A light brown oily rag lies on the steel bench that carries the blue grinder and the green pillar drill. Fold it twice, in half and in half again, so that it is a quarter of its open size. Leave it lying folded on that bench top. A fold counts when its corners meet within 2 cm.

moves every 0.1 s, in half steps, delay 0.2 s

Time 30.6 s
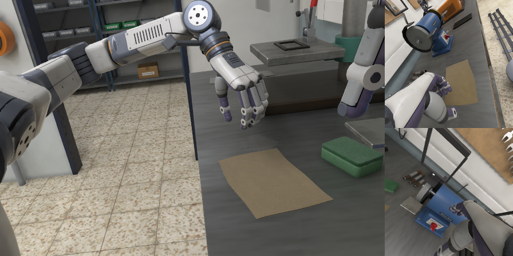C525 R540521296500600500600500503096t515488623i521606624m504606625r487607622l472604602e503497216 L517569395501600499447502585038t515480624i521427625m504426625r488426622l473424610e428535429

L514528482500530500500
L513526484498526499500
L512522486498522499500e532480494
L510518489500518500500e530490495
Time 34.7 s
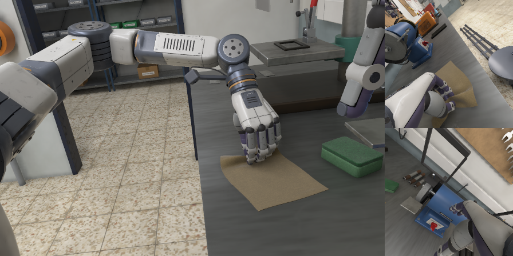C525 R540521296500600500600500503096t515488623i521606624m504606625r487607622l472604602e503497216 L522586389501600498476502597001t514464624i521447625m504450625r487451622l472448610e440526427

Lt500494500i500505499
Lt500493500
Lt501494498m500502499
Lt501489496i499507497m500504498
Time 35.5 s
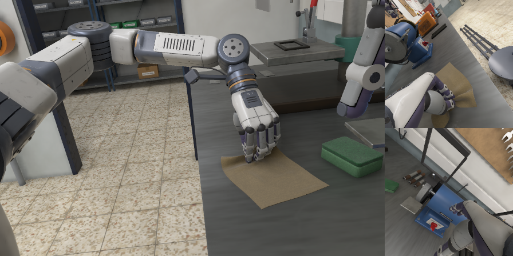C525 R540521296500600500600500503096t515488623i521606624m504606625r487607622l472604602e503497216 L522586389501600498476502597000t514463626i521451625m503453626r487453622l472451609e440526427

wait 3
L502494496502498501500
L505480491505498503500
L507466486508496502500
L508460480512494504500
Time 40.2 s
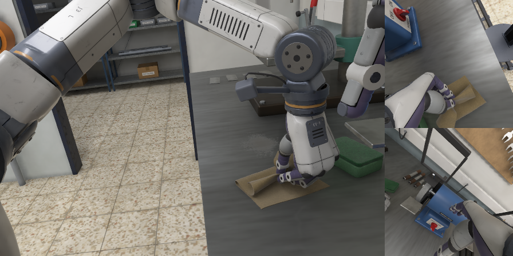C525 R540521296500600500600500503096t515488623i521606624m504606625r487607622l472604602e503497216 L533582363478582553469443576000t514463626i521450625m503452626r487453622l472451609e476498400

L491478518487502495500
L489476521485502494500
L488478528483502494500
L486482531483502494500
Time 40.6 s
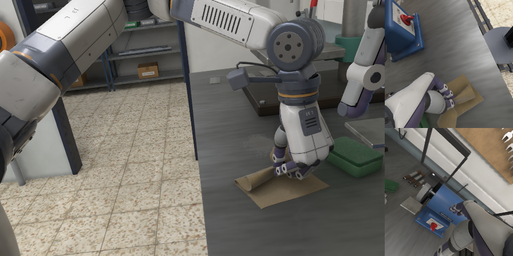C525 R540521296500600500600500503096t515488623i521606624m504606625r487607622l472604602e503497216 L531579366482587546468450581000t514463626i521450625m503452626r487453622l472451609e470499406

L487486529485502494500
L488490523490502497500
L495498509498502499500
L501506494505502503500
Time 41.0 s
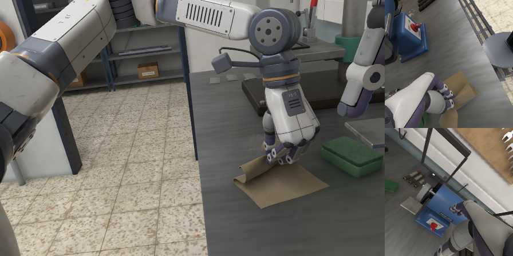C525 R540521296500600500600500504096t515488623i521606624m504606625r487607622l472604602e503497216 L529576371486592537467460586000t514463626i521450625m503452626r487453622l472451609e462503414

L504514484513502505500
L506518480517504506500
L507520479517502506500
L507522481517502506500
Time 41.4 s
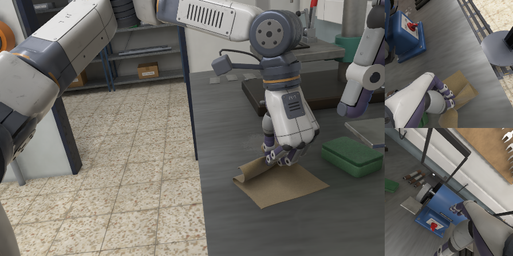C525 R540522296500600500600500503096t515488623i521606624m504606625r487607622l472604602e503497216 L529578370484588544470453583000t514463626i521450625m503452626r487453622l472451609e466501410

L506522483515502506500
L506518485512502504500
L503512490506500501500
hold
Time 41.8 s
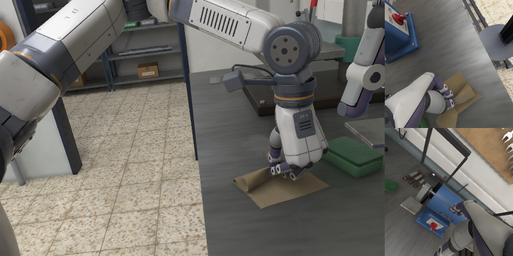C525 R540522296500600500600500503096t515488623i521606624m504606625r487607622l472604602e503497216 L530582366481583553473444578000t514463626i521450625m503452626r487453622l472451609e473498403

hold
hold
hold
hold
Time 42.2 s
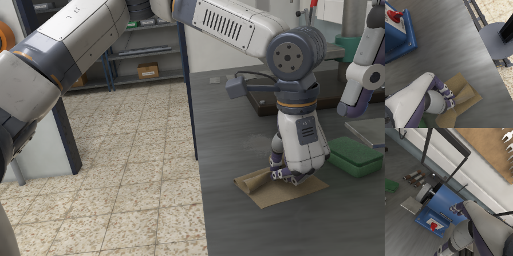C525 R540521296500600500600500503096t515488623i521606624m504606625r487607622l472604602e503497216 L530583366481582554473443578000t514463626i521450625m503452626r487453622l472451609e474498403

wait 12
Lt501488496i499506498m501502498r500498500l500499501
Lt501496498i500495501m500494500r500493500l498493501
Lt501506499i500488501m500485500r499483500l499486501
Lt501510499i500484500m500480502r500486500l500484500
Lt500512500i500485500m500487500r501492499
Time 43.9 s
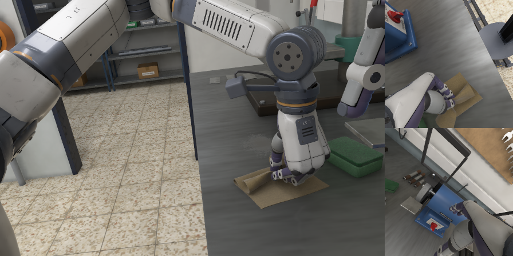C525 R540521296500600500600500503096t515488623i521606624m504606625r487607622l472604602e503497216 L530583366481582554473443578000t514462625i521449626m504449625r487449622l471447610e474498403

Lt500507500i500492499r501493500l501493499
Lt500502500r500495500
Ll501498500
hold
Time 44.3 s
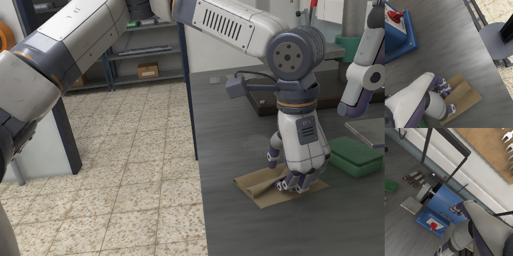C525 R540521296500600500600500503096t515488623i521606624m504606625r487607622l472604602e503497216 L530583366481582554473443578025t515473624i521433626m504434626r488435622l472432609e474498403

hold
L503498495
L505496487
L508492480
L509488478
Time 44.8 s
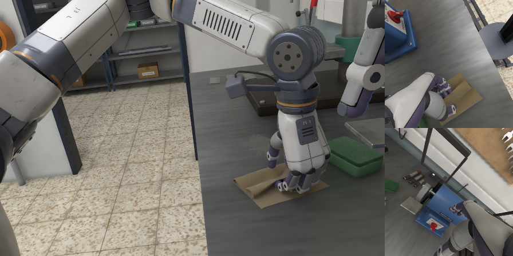C525 R540521296500600500600500503096t515488623i521606624m504606625r487607622l472604602e503497216 L531582365481582554473443578025t515473624i521433625m504434626r488433622l472431609e474498402

L506482483498500499500t500503500i500497500m500497500r500497500l500497500
L501472494492500498500
L498464504485500494500i500498500
L497462510480500492500
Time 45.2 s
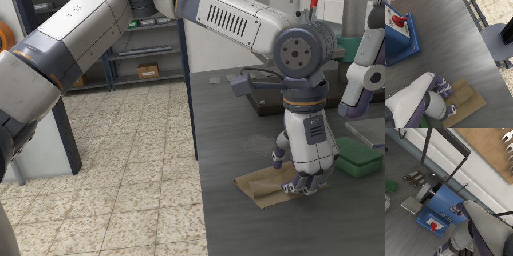C525 R540522296500600500600500503096t515488623i521606624m504606625r487607622l472604602e503497216 L532580361482583553473444578027t515474624i521432625m504432626r488431622l472430609e475497401

L498472512475500492500t500494500i500505500m500506500r500505500l500505500
L502486519471500492500t500494500
L503498529469498491500i500505500m500506500r500505500l500505500
L505506539468496488500i500503500m500501500r500505500l500505500
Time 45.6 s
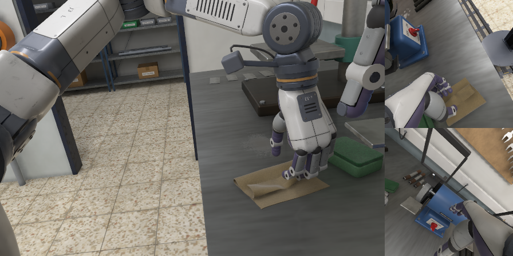C525 R540521296500600500600500503096t515488623i521606624m504606625r487607622l472604602e503497216 L532573363487592538470460587022t515472624i521434625m504435626r488434622l472432609e467500409

L507506539470496489500t501492498i500504499m500503499
L508504536473498491500t500497500i500503500
L505502525481498493500t500492498i500504499m500504499
L503502513t499502501i500501500m500501500
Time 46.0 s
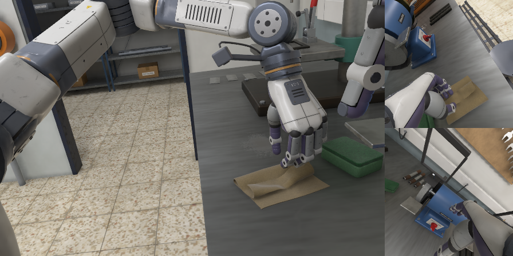C525 R540521296500600500600500504096t515488623i521606624m504606625r487607622l472604602e503497216 L533574369493598519466479592013t516467624i521438625m504438625r488438622l472437609e458510418

L501500503498500499500
hold
hold
L499510506488500496500t500495500i500503500m500504500r500505500l500505500
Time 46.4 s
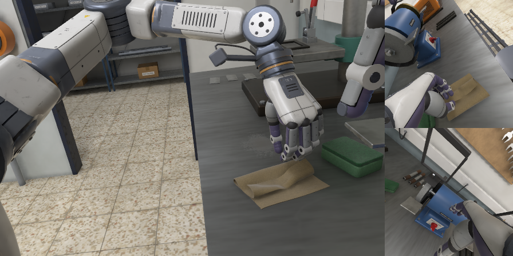C525 R540521296500600500600500503096t515488623i521606624m504606625r487607622l472604602e503497216 L534574371495599513465486593012t515467624i521440625m504440625r488439622l472437609e457512419

L496522512478500491500
L495532518468500488500i500504500
L495534518466500487500t501496499i500501500
L496534516470500489500t501489496i500505498m501503499e471536517
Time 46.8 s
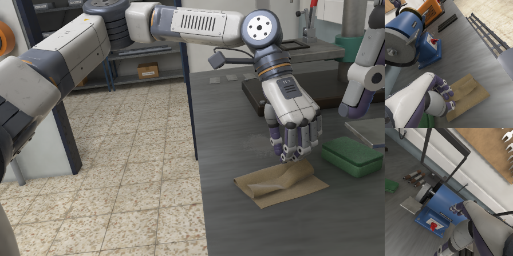C525 R540521296500600500600500503096t515488623i521606624m504606625r487607622l472604602e503497216 L534577372499600504465496594005t515463624i521442625m504443625r488443622l472441610e452518423

L496530512475500492500t500497499i500501500m500501500e481526510
L499524506483500494500t501493498i500503499m500502499r500502500l500501500e488512505
L498522504488500496500t501490496i499506498m500502499r500504500l500504500e496510503
L500516500t500505502i500499501m500499501r500499500l500499500e500502500
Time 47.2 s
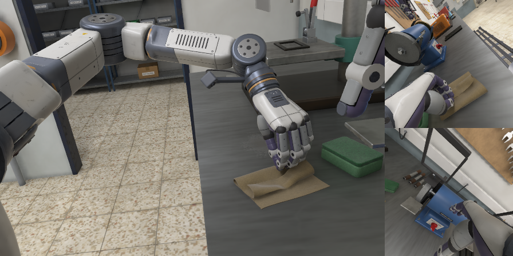C525 R540521296500600500600500503096t515488623i521606624m504606625r487607622l472604602e503497216 L533584374506598483466518592000t515457623i521445625m504445625r488444622l472442609e448524425

L500512500496500498500i500499501r500498500e503498499
L500508500l500498500
Lt500505501
Lt500506501
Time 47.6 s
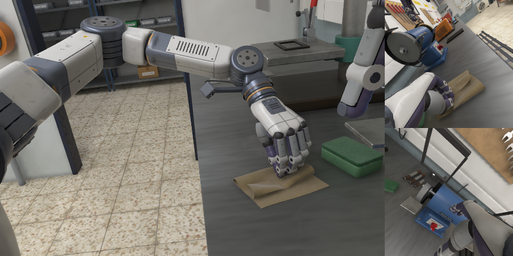C525 R540521296500600500600500503096t515488623i521606624m504606625r487607622l472604602e503497216 L533586374508598480466522591000t515458623i521444625m504445625r488444622l472442609e448524425

hold
Lt500507502
Lt499510502i500497500m500497500r500497500l500497500
L501504498505500503500t499512502m500496500l500496500
L503504495511500506500t500512502m500497500l500497500
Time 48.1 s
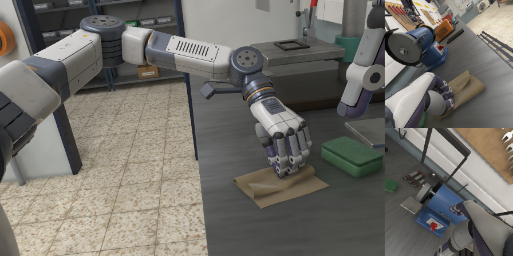C525 R540521296500600500600500503096t515488623i521606624m504606625r487607622l472604602e503497216 L533586374508598480466522591002t515460623i521443625m504443625r488442622l472441609e448524425

L505506491512500506500t500516502i500495500m500495500r500495500l500495500
L503506490512500506500i500497500m500497500r500497500l500497500
L502508492512500504500t500518501i500493500m500494500r500494500l501494500
L501508494507500504500t500514501i500497500m500497500r500497500l501497500
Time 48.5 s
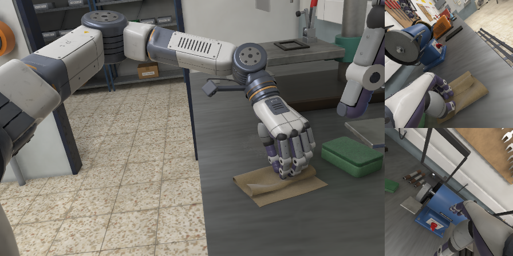C525 R540521296500600500600500503096t515488623i521606624m504606625r487607622l472604602e503497216 L534586373505599487465514593015t515469624i521439625m504438625r487438622l472436610e451521424

L503508495505500503500t501517500i500493500m500493500r500493500l500493500
L504508493505500503500t501513500i500496500m500496500r500496500l500496500
L504508493t501515500i500493500m500493500r500493500l500493500
L501508494504500502500i500494500
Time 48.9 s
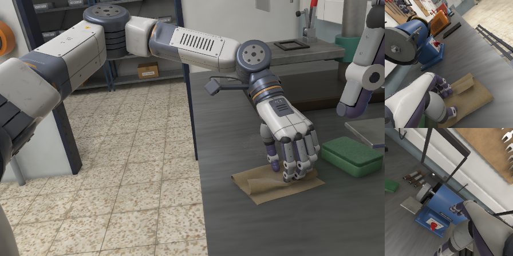C525 R540521296500600500600500503096t515488623i521606624m504606625r487607622l472604602e503497216 L535586371503600492465509593036t515483624i521432625m504432625r487431622l473429610e453518423

L501508494t501512500i500493500m500492500r500493500l500493500
L501508494503500504500t501509500m500493500
L504508493t501509499i500494500m500492500r500493500l500493500
L504508493502500501500t501507499i500494500m500494500r500494500l500494500
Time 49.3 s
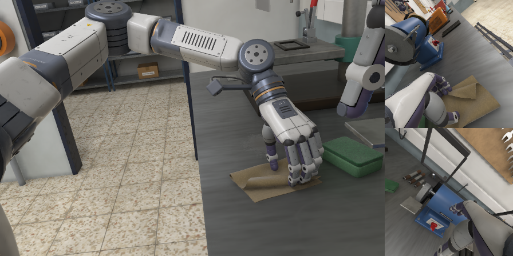C525 R540521296500600500600500503096t515488623i521606624m504606625r487607622l472604602e503497216 L535586370503600494465507593052t515492624i521425625m504424625r487424622l473422610e455517422

L502506492t501506499i500494500m500495500r500494500l500494500
L501506494t501506500i500493500m500494500r500493500l500494500
L501506494i500494500m500495500l501498500
L501506494501500503500t501504501i500494500m500494500r500494500l500495499
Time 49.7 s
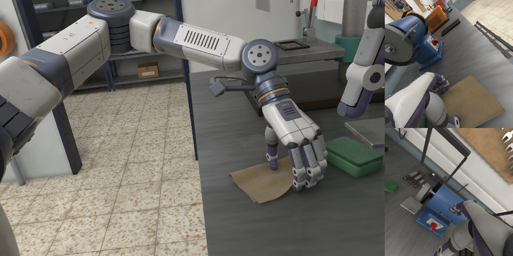C525 R540521296500600500600500503096t515488623i521606624m504606625r487607622l472604602e503497216 L536586368502600495465505594067t515499623i521417625m504417625r487417622l472414610e456516421

L502506492i500495500m500495500r500495500l500495499
L504506493t501503501i500495500m500495500r500495500l500494498
L502504492500500500500t501503500i500495500m500495500r500495500l500496498
L502504492t501500500
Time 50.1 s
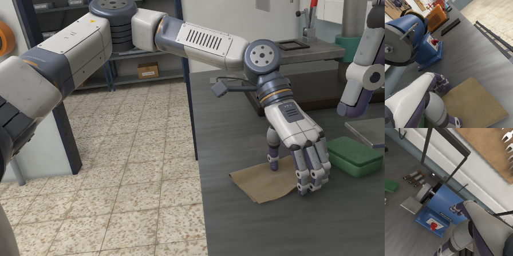C525 R540521296500600500600500503096t515488623i521606624m504606625r487607622l472604602e503497216 L536586366501600496465504594079t515504624i521410625m504410625r487410622l473409609e458515420

L502498492t500498500
L503488490t500496501i500502500m500502500r500502500l499501500
L504470488500492500500t499492501i500505500m500505500r500504500
L503454490500482500500t499492501
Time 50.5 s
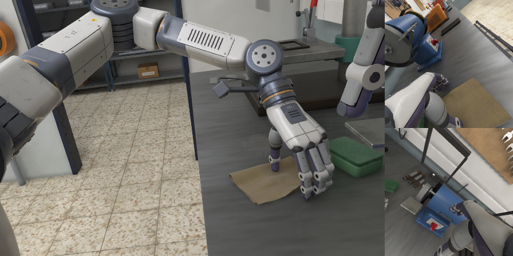C525 R540521296500600500600500503096t515488623i521606624m504606625r487607622l472604602e503497216 L537585365501600496465504594081t516504624i521407625m504407625r487407622l473410609e459514419

L502450492500474500500r500503500
L501452494498470499500t500499500r500504500l500498499
L502466496498476499500t500492500i500505500m500503500r500501500l499496499
L500484500500488500500t500500499i500501500m500501500
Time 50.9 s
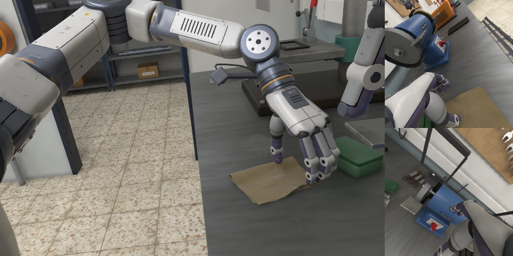C525 R540521296500600500600500503096t515488623i521606624m504606625r487607622l472604602e503497216 L537576363502600496451504587070t515496625i521412625m504412625r487412622l473413610e455510419

L500498500t500499500i500499500m500499500l499496499
hold
hold
L499500502500494500500t500492500i500508500m500509500r500508500l500508500
